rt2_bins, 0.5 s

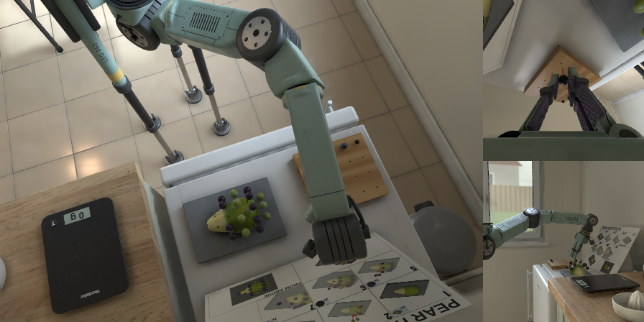R 813 76 934, -27 33 -90, -92 -37 14, 16. Base. Camera 861 -132 1699, -30 14 -94, 59 81 -6

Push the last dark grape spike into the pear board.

0 102 82 168 139 118 167 232 128 128 128
